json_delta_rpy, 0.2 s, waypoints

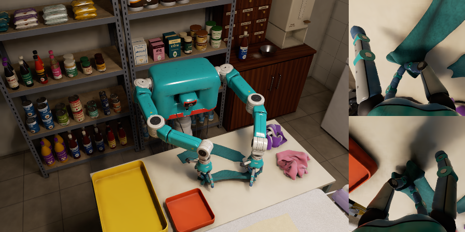R 581 -61 47, 3 1 -100, -26 97 0, 1, tips 0 -5 124, 75 0 122, 0 9 124, -75 0 122. L 636 198 46, 5 -4 -100, -56 -83 0, 1, tips 0 2 120, 93 0 111, 0 -12 123, -97 0 107. Base. Camera 1488 -460 1307, -74 20 -64, 28 96 -2

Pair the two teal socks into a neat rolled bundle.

{"right": {"position": {"x": -4.0, "y": -1.0, "z": 5.4}, "grip": 0.00, "thumb": {"thumb_x": 0.0, "thumb_y": 19.9, "thumb_z": -13.8}, "index": {"index_x": 0.1, "index_y": 0.0, "index_z": -0.1}, "middle": {"middle_x": 0.0, "middle_y": -27.7, "middle_z": -19.8}, "ring": {"ring_x": -0.1, "ring_y": 0.0, "ring_z": -0.1}}, "left": {"position": {"x": -4.0, "y": -0.5, "z": 5.3}, "thumb": {"thumb_x": 0.0, "thumb_y": -3.0, "thumb_z": -2.7}, "index": {"index_x": 2.9, "index_y": 0.0, "index_z": -2.8}, "middle": {"middle_x": 0.0, "middle_y": 7.2, "middle_z": -3.3}, "ring": {"ring_x": -1.3, "ring_y": 0.0, "ring_z": -1.3}}, "base": {"forward": 0.2, "left": 0.0, "turn_left": 0.0}}
